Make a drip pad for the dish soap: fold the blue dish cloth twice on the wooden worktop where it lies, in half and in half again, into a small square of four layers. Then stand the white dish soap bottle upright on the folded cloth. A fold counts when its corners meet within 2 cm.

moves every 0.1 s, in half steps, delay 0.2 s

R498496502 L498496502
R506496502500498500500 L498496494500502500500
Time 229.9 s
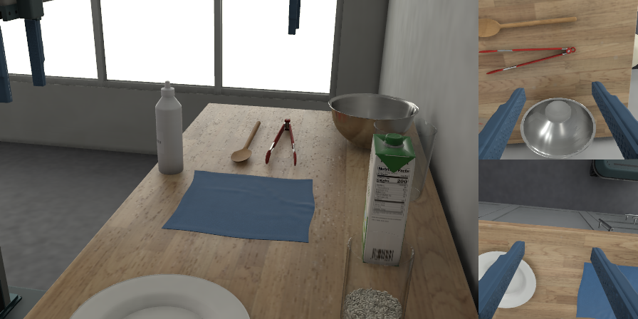C523 R419551441500600500519500598080e402488459 L532551585500600500519500598080e508488590

R522496503500494500490 L499496484500504500490
R546498505500490500500 L500496466500510500500
R575498509500484500482 L499498448500516500482
R593498510500478500500 L500498434498518500500
R599498509502476500493 L499496430498520500493
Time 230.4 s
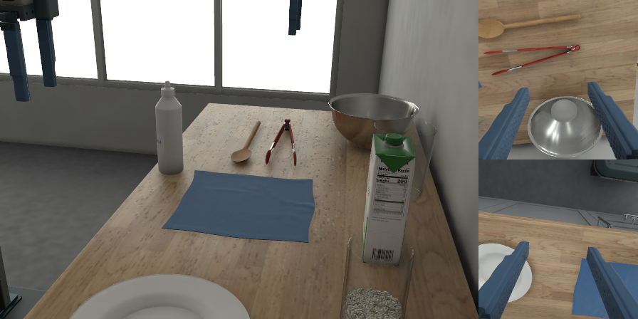C523 R429551442499600500512500599062e411488459 L532551578499600500526500596062e508488583

R603496511502476500500 L499496426498522500500
R603496511500478500492 L499496428500520500492
R603496511500476498500 L499496426498520500500
R601496509502476498492 L499496428498520500492
R601496511502476500500 L499496428498522500500
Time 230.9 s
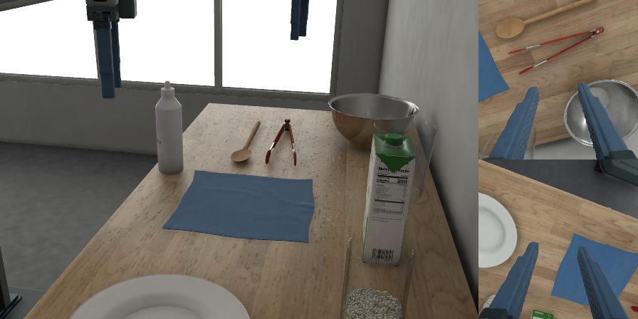C523 R457551444499600501490499599047e437488459 L533551559499600499544501590047e509488567

R601496511502478500495 L499496428500522500495
R603496511500478500500 L499496428498520500500
R603496511500476498500 L499496426498520500500
R603496511502476498500 L499496428498522500500
R603496511502476500500 L499496426500522500500
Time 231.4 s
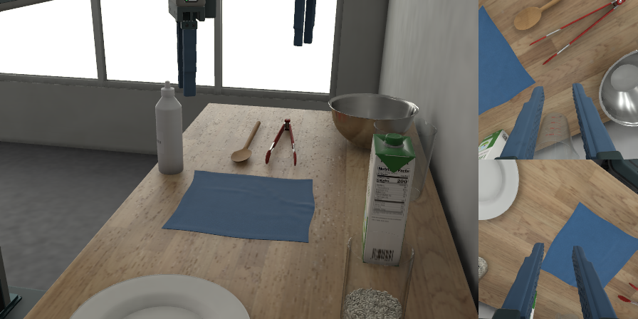C523 R484551447498600501469498595034e463488459 L533551539499600499560502580034e511488550

R603496511500476500500 L499496428498520500500
R601496511500478498500 L499496428498520500500
R599494511502478498500 L499496430498520500500
R597494512502478500500 L500494432498520500500
R579496507500482500500 L498496446498516500500
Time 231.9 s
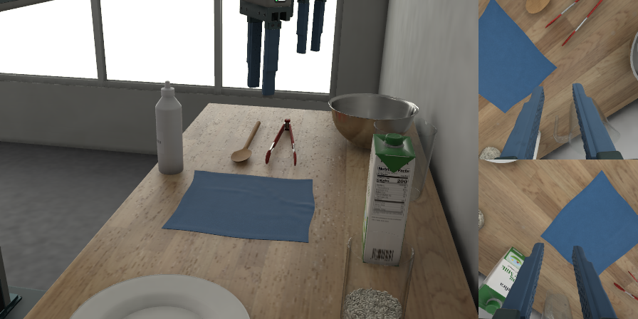C523 R512551449498600503449497586034e490488459 L534551519498600498574503567034e513488532

R553494507500488498500 L498496464500510500500
R524494506500494498500 L497494482500506500500
R508494503
R500494502 L498494500
hold
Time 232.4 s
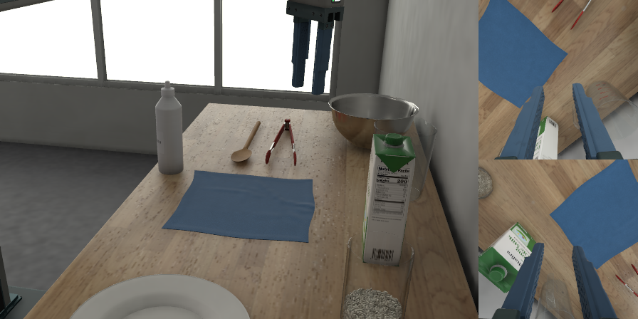C523 R525551451498600503441497580034e503488459 L534551510497600498580503560034e513488523

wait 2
L498496504
R498500502e502506498 L498500504e504506502
R498510502e504516498 L498510502e504516500
R498522502e504528498 L498522502e504528500
R498534500e502538498 L498534502e504538500
R498542502e502544498 L498542502e504544500
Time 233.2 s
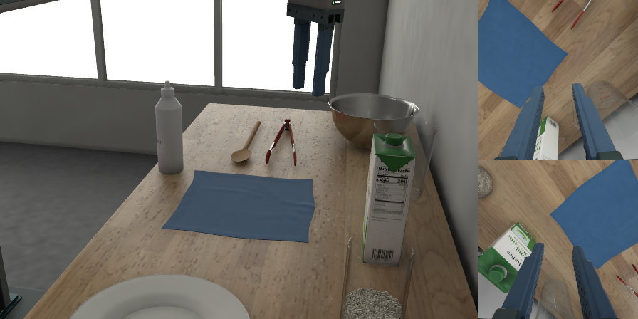C523 R525553451498600503441497580034e503491459 L534553510497600498580503560034e513491524

R498550502e502546500 L498550502e502546498
R498554502e502546500 L498554502e502546498
R498554502e502546500 L498554502e502546498
R498554502e502546500 L498554502e504546500
R498552502e502544500 L498552502e504544500
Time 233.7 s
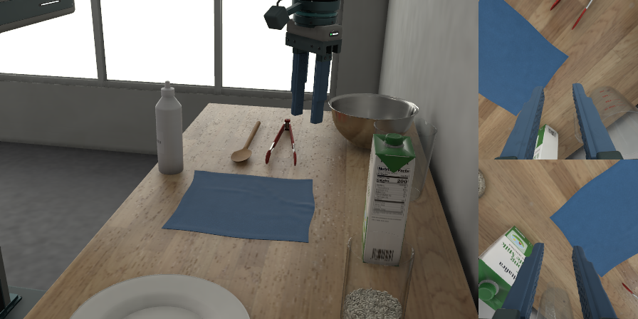C523 R525565450498600503441497580034e503503459 L534565510498600498580503560034e513503523

R498554502e502544500 L498554502e504544500
R498554502e502544500 L498554502e504544500
R498554502e502546500 L498554502e504546500
R498552502e502544500 L498552500e504544500
R498554502e502544500 L498554500e504544500
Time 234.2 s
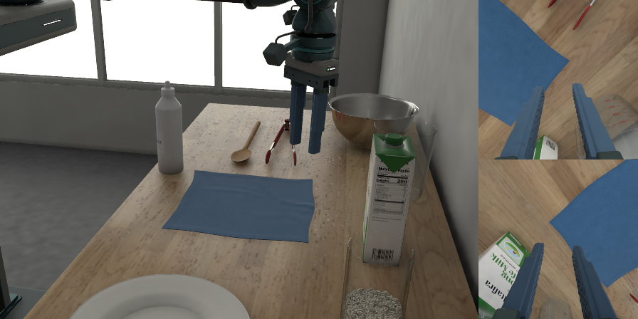C523 R525577450498600503441497580034e503516459 L534577510498600498580503560034e513516524

R498552502e502544500 L498552502e502544500
R498554502e502546500 L498554502e502546500
R498554502e502546500 L498554502e504546500
R498554502e502544500 L498554502e504544500
R498552502e502544498 L498554502e504544500
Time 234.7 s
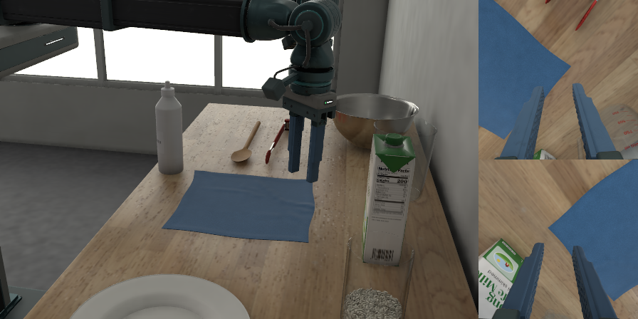C523 R525590451498600503441497580034e503528459 L534590510498600498580503560034e513528523

R498552502e502544498 L498554502e504544500
R498550502e504546498 L498550502e504546500
R498542500e504544498 L498542502e504544500
R498528500e504534498 L500530502e504534500
R498512502e504518498 L500512502e504518500
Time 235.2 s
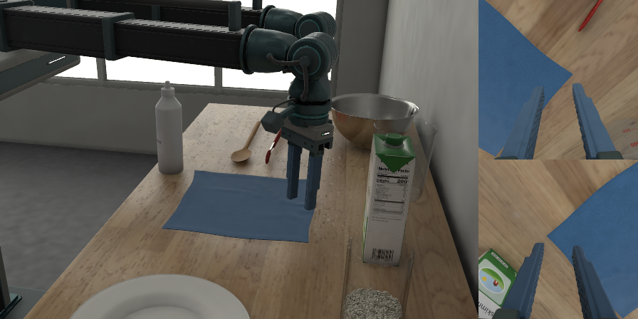C523 R525602451498600503441497580034e503541459 L534602510498600498580503560034e513541523

hold
hold
hold
hold
R504494500 L504494504
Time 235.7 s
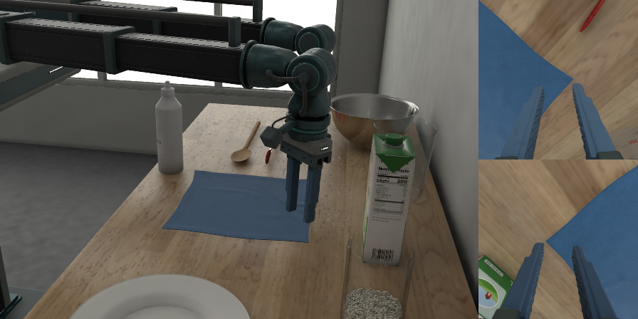C523 R525606451498600503441497580034e503543459 L534606510497600498580503560034e514543524

R510494497 L511494507
R512496497 L515496509
R510496497 L515496509
R506494500
L502494504
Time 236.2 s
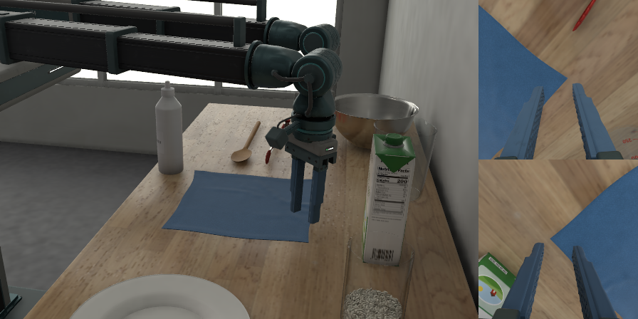C523 R528606450498600503441497580034e505543458 L537606511497600498580503560034e516543525

hold
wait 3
R498500502 L498500502
R498512502e504518498 L498512502e504518500
R498530502e504532498 L498530502e504532500
R500542502e504544498 L498542500e504544500
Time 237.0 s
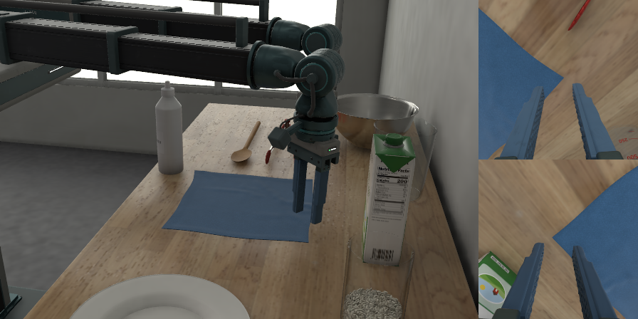C523 R528607450498600503441497580034e505544458 L537607512497600498580503560034e517544525

R500544500e504548498 L498544500e504548500
R498536502e504540498 L498536502e504540500
R496520502e502524498 L498520502e504524502
R498502502
hold
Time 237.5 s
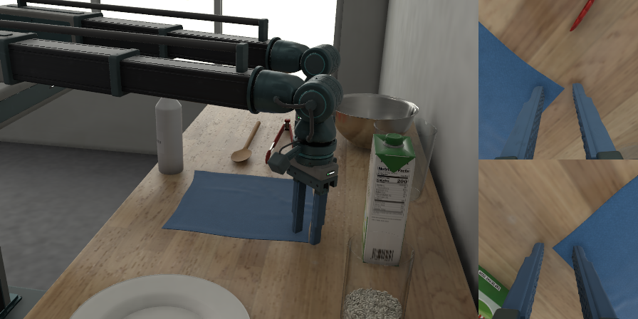C523 R528618450498600503441497580034e505555458 L537618512497600498580503560034e517555525

L500494500500502500500
hold
hold
L498496502
R498496502
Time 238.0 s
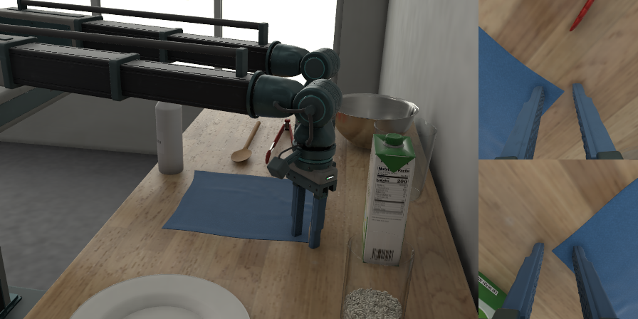C523 R528618450498600503441497580034e506555458 L537618511497600498581503559034e517555525

R498498502 L498498502
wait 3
R496498504500500500489 L496498498500500500489
R493498509500500500477 L492498495500500500477
R489498513 L487498493
R489498515502500502466 L485498491498500500466
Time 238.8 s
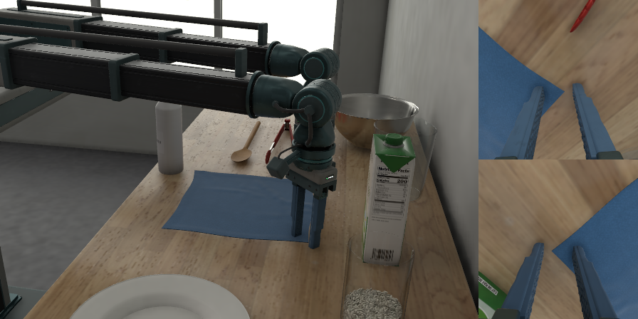C523 R528618450498600502441497580034e505555459 L537618512498600498581503559034e516555524

R491498513 L487498493
R495498510 L492498495
L496498496
R498498502
hold
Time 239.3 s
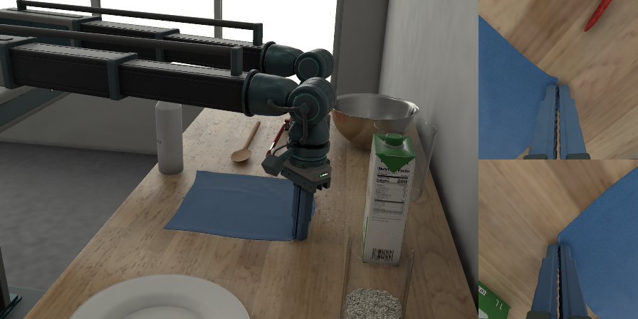C523 R526618453498600503441496580002e504555461 L534618510497600497581504559002e514555523

hold
R500498502494500496500 L500498500496500500500
R500498502487498491500 L500498500490500501500
R504496502477498485500 L504496500480502499500
R508492499467496480500 L508492499470504498500
R516484499460494477500 L514484499462506501500
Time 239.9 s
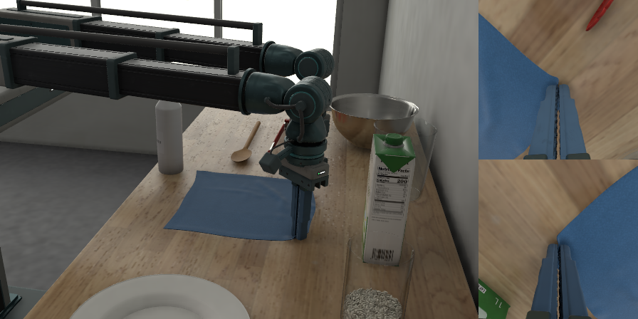C523 R526618453502600498440503580002e500555465 L534618509497600493581507559002e514555527

R522472497458490477500 L520474499458510503500
R524462498459484479500 L524464498456514501500
R528454498457480483500 L528456498456518499500
R530450496457478485500 L530450498456524499500
R528446496457474489500 L528446496458528497500
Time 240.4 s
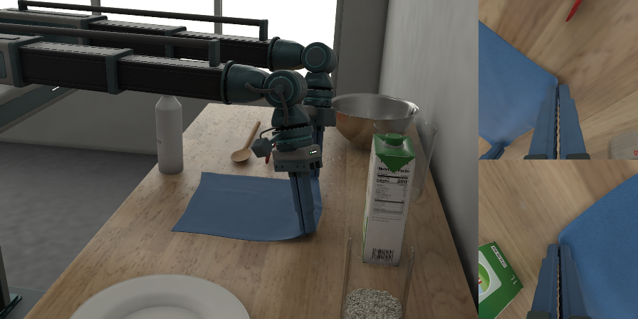C523 R531613452522591465437541566002e492555484 L540613508494591459585526545002e521555546

R516446497458468495500 L518446499459532491500
R502448500460464501500 L502448502463536486500
R478458503462458508500 L478458505471542482500
R452470505467456518500 L453472509478546477500
R428488507476460528500 L431490513490544477500
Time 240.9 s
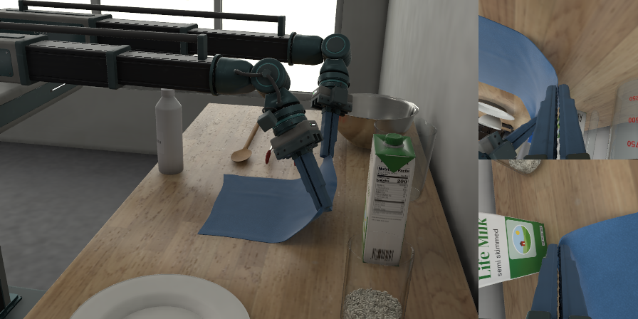C523 R535601452540572443426562527002e484555494 L544601508484572432595529508002e530555559

R415504512482464535500 L417506516501542478500
R411518512491468539500 L411518516509540479500
R411526514497474540500 L411526516515538483500
R417528512501478540500 L415530516519534485500
R423528511505480540500 L423528515521530487500
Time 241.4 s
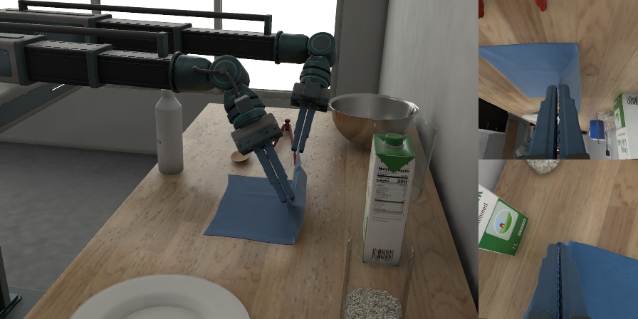C523 R516602454539574445409540488002e465555496 L525602511472574438595510469002e517555557

R441522510506484532500 L441522512517522489500
R462514506503490520500 L464514508512514493500
R482506503501496510500 L482506505506508498500
hold
hold
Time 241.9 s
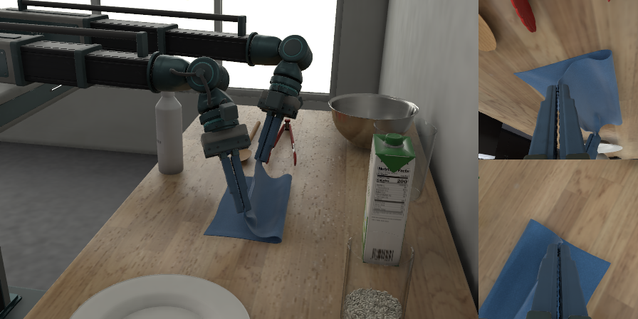C523 R501608456526584452404515475002e460555494 L509608514468584456587507452002e506555551

R498494500500500500500
hold
R498496500 L498496502
R492500501502498506500 L492500503504504498500
R484504501503496514500 L482506503510508495500
R476512502506494524500 L472512502516514493500
R468516502510492527500 L466516502519516491500
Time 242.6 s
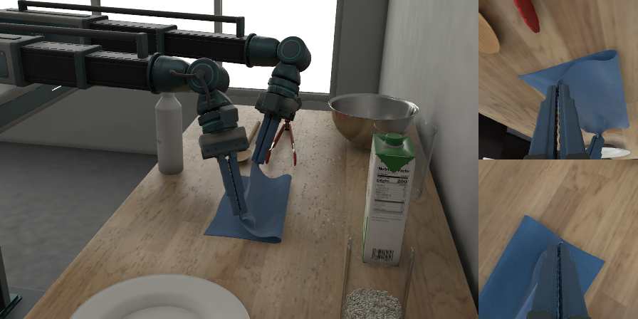C523 R499609456522586454404510474002e461555493 L508609514468586460586508449002e505555549

R466518500514490527500 L464518504521518489500
R466514502516488525500 L464516504519516487500
R474510502513490517500 L472510504515514489500
R484504501509494509522 L482504503510508493522
R492500501504498506500 L490500503504504496500
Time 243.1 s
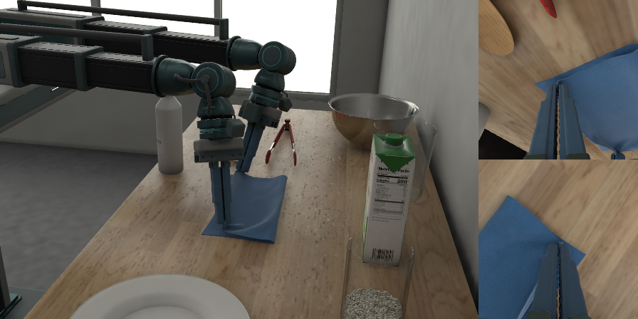C523 R491614457506594465406493466002e464555487 L499614514472594478578509439002e495555539

hold
hold
hold
hold
hold
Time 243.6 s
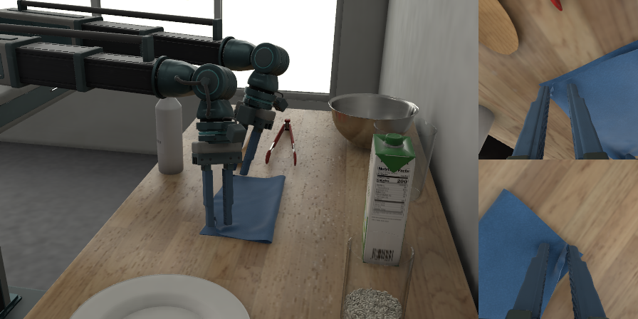C523 R490615456504594467407491465024e464555486 L498615514473594480578509438024e493555539

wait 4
L496496502
hold
hold
hold
R498492502 L500492500
R498480502e500484500 L498480502e504484498
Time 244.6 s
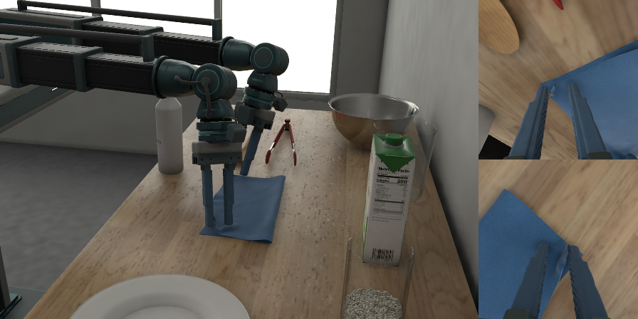C523 R491615457504594467407491465024e464555486 L498615514473594480578509438024e493555539

R498466502e500470500 L498466502e502470498
R498454502e500460500 L498454502e504460500
R498456500e500460498 L498456502e504460498
R498468500e500472498 L498468502e502472498
hold
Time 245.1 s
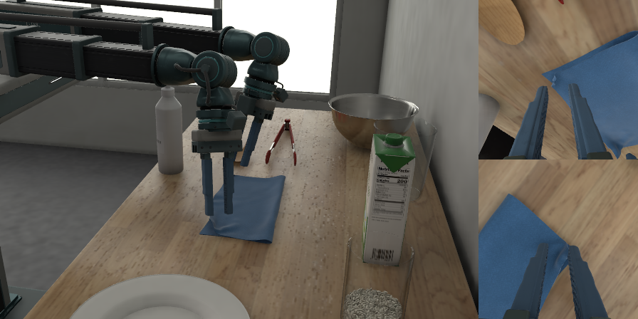C523 R490607457504594467407491465024e464548486 L498607514473594480578509437024e493548539

L500496500
hold
hold
hold
R501498510502504496500 L502498502502496500500
R503500518504512494503 L506498502504488500503
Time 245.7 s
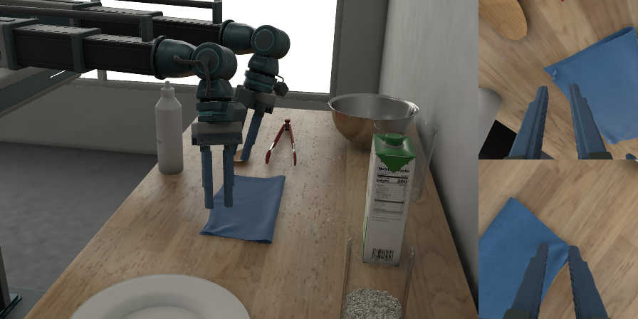C523 R490606456504594467407491465024e464546486 L498606514473594481578509438024e493546538

R504500532507524489500 L514500499504478498500
R507502546513536483507 L522500499506468498506
R510502557517544479500 L528500498508460497500
R514502565519550479510 L532500496510454497504
R515502569519554481500 L534500496508452495500
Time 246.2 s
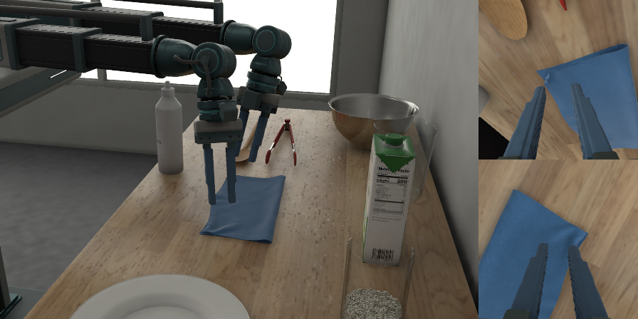C523 R492607466508596474401505489031e463546490 L503607514479596480590511457030e494546538

R514500567521554481503 L534500496506450496503
R512500567521554481500 L534500498506450496500
R512498567523556482500 L534498498504452496500
R515498569525556484500 L534498496502452496500
R514498567525554486500 L534498496502450498500
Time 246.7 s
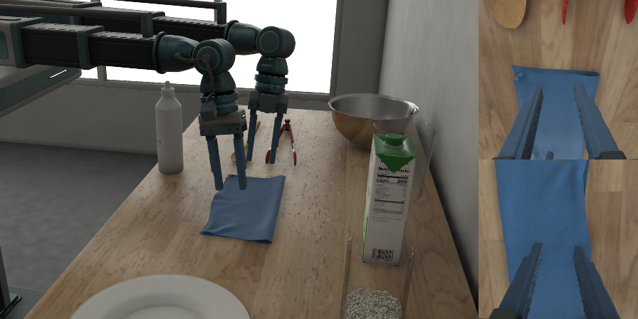C523 R496608483515598487410519540037e463546499 L512608512491597479600509501037e496546538

R512496567525554488500 L534496496502450498500
R512494567525554490500 L534496496500452498500
R512494561524548492500 L528494496498456496500
R509494551520542495500 L524494498498462496500
R506494538516530495500 L516496499498472498500
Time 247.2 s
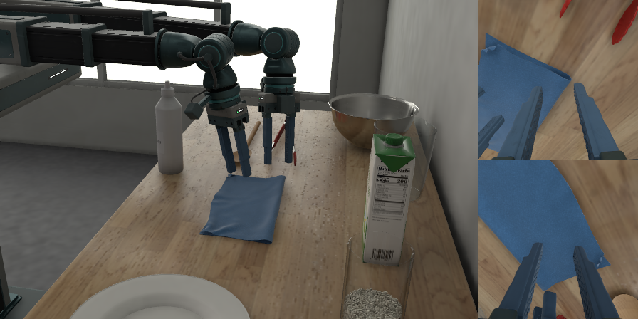C523 R500608501521598500442513580037e462546506 L521608511503598478590507544037e497546537

R504494524510518497500 L510496499498484500500
R501496510 L504496502
R500496504502502500500 L500496502500498498500
hold
L498496500500500500500
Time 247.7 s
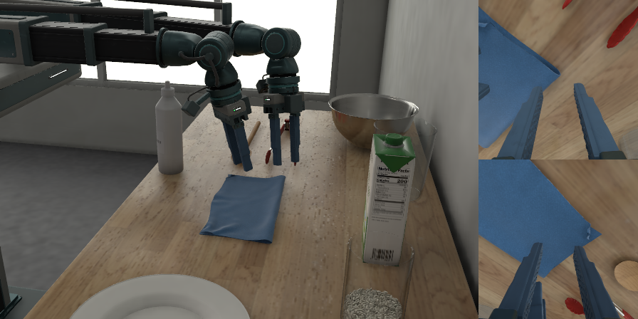C523 R502608506523597504455507589037e462546509 L524608511507597478582507556037e498546537

hold
hold
R498500500 L498500500
R498514500e500518500 L498514500e500518500
R498530502e500534500 L498530500e500534500
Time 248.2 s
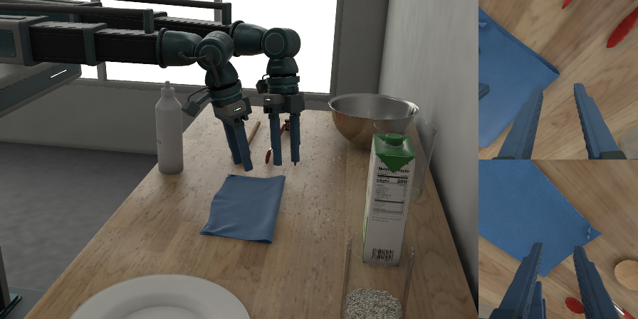C523 R502608506523597504455507589037e462547509 L524608511507597478582507556037e498547536

R498538502e500542500 L498538502e500542502
R498532502e500536500 L498532502e500536502
R498516500e502520500 L498516502e500520500
hold
hold
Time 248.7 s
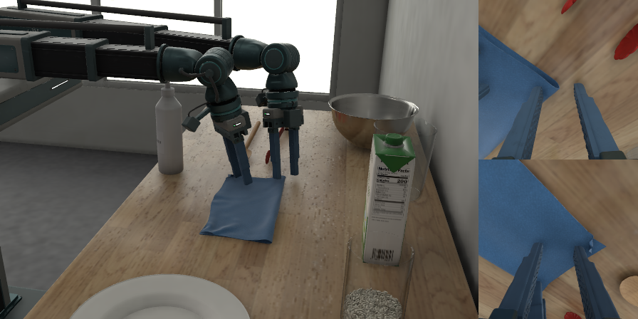C523 R502616506523597504455507589037e462555509 L524616511507597478582507556037e498555536

R495494508 L498494500
R491496517500502500500 L500496498
R486496525 L500496498500502500500
R480496531500502500500 L500496496
R478496534 L500496496498502500500
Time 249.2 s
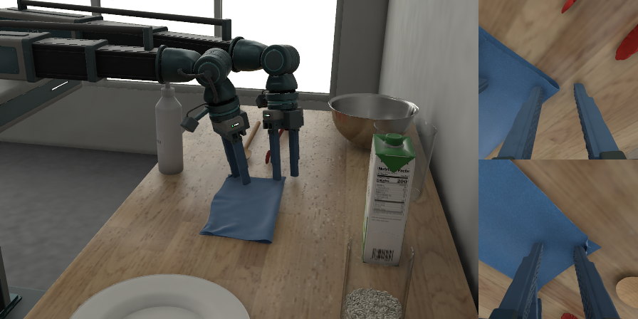C523 R500616509523597504456507590037e460555511 L525616510507597478583507556037e498555536

R480496533498502500500 L500494496
R484496527 L500496498500502498500
R487496519500502500500
R493496511
hold
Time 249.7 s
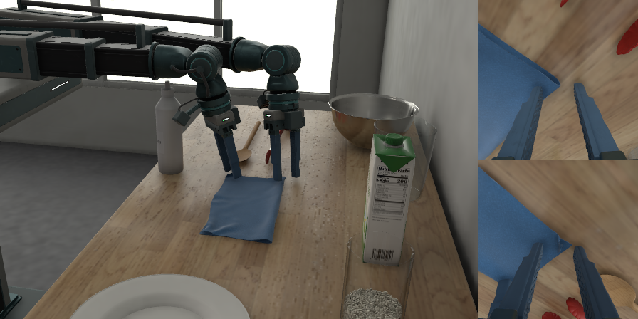C523 R496616516523597503458507590037e456555518 L525616509507597478584507554037e498555535

hold
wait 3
R498500500 L498500500
R498506500e502510500 L498506500e504510500
R498506502e502510500 L498506500e504510502
hold
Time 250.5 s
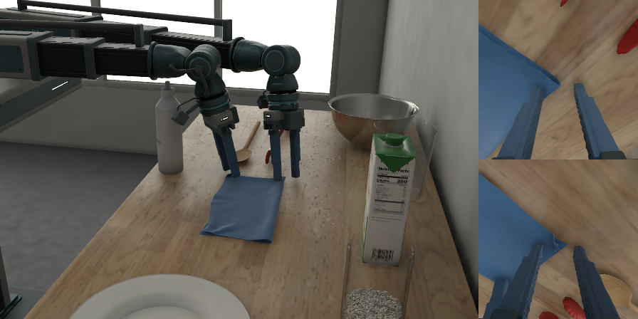C523 R495617516523597503458507590037e456556518 L525617509507597478584507554037e498556535

R500498502500500500503
R500498502500500500503
hold
hold
R498498502 L500498500498500502500
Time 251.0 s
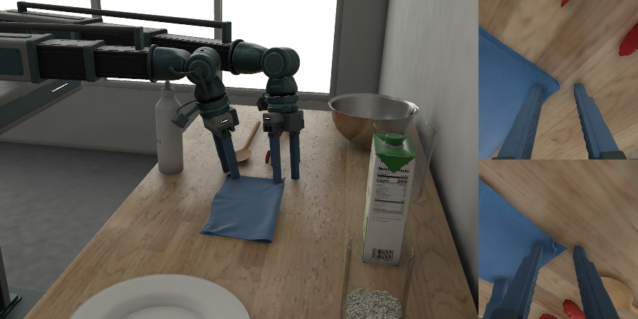C523 R495617516523597504458506590037e456556518 L525617509507597478584506554037e498556535

hold
R498498502498500500500
hold
hold
R502498498498500500487 L494498498500500500489
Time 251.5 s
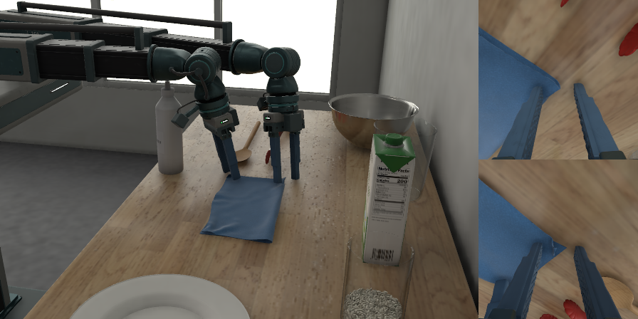C523 R495617516523597504458507590038e456556518 L525617509507597477584507554037e499556535

R503498492498500500474 L490498495500500500476
R505498488 L485498491
R507498484498500498460 L487498491500500502463
R509498481 L487498491
R507498487 L489498493
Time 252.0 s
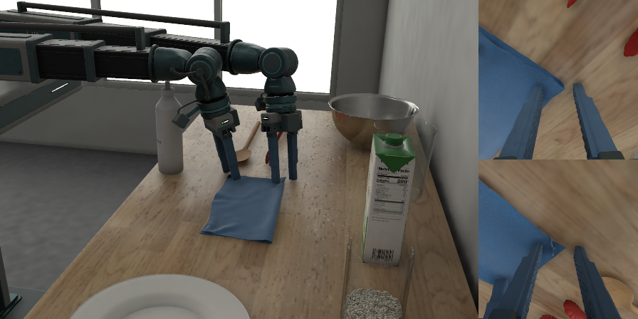C523 R496617515523597504458506590022e457556516 L523617508507597477584507554020e497556534

L494498496
R500500498
hold
L500498500
R498498498 L500498500498500498500
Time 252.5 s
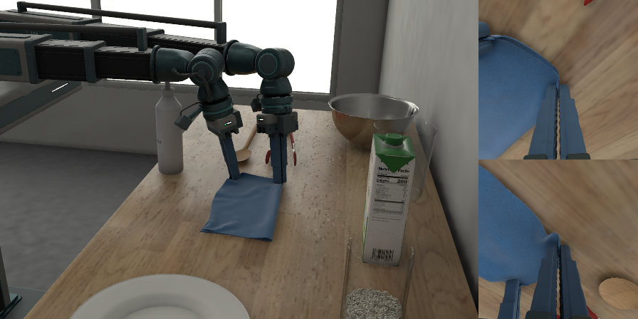C523 R497617513523597503458507590003e458556515 L521617507506597478584507554002e495556533

R498496498500502494500 L500494498494498498500
R498490496501504486500 L500490498486496497500
R498480494504508474500 L500480496474492498500
R495468492508512463500 L496466494462488499500
R495458488509518459500 L495456490456482503500
R495450482511522459500 L495450484454478507500
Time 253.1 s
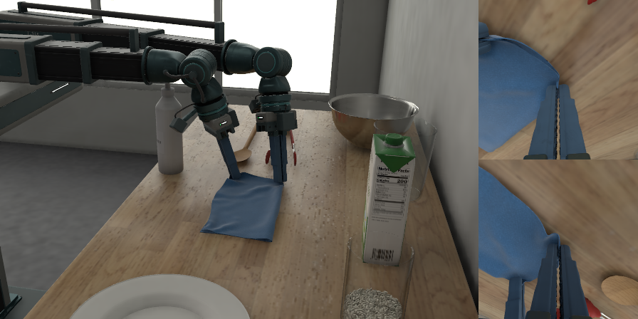C523 R497615512536593504463510592003e447556514 L521615506509593465581514557002e493556542

R494448474511526459500 L494448474455474515500
R492448466512530463500 L494448468459474523500
R489452455514534469500 L491452456464470532500
R488460445514538475500 L488458447470468538500
R485472431513542483500 L486472433479466543500
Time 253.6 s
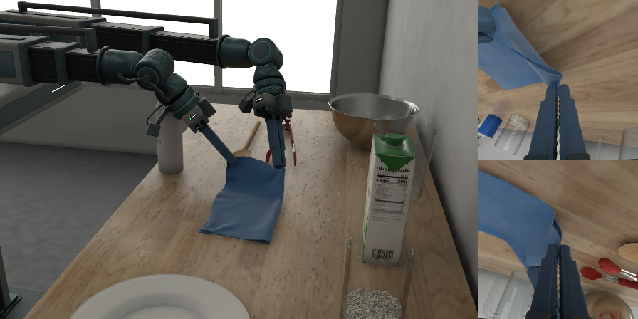C523 R496603505567575501489509599003e428556510 L520603500510575434564546562002e491556551

R483486423511546491500 L485486425489466549500
R482502415510548501500 L484502417499464550500
R482516417507548512500 L485516419511466545500
R485528421505544520500 L483526423519468541500
R485532429506540524500 L484530433522472535500
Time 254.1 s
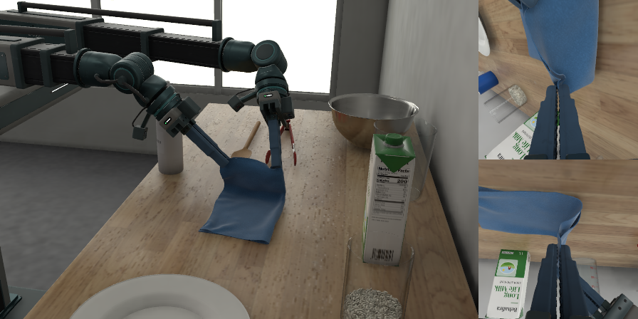C523 R492600485569570481529498596002e426556505 L516600480503570428517570569002e493556535

R487524449505530520500 L489524451520478525500
R490514471503518514500 L492514470513486515500
R493504488501508508500 L495504490506494506500
R498500498
hold
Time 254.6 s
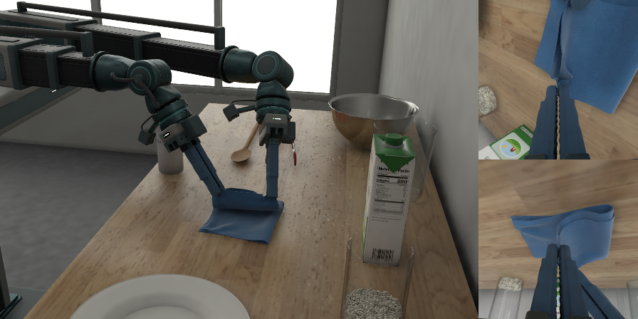C523 R490607471550580467554501584002e435556500 L514607467498580440486559580002e494556518

hold
hold
R498496502
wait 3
R498500496500504502500 L498500496502498504500
R495506490503508508500 L497504488506496506500
R495512482505512512500 L497510478513492509500
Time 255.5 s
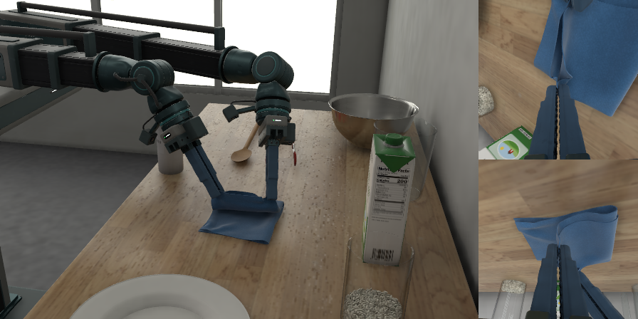C523 R490607470549581467555501584002e435556500 L514607466497581441485558580002e495556517

R495514478505514514500 L494514472515490511500
R495512480505512514500 L494512476515490509500
R495508486503510512500 L495508484510494505500
R496502494 L495502492504496502500
L498498498502498500500
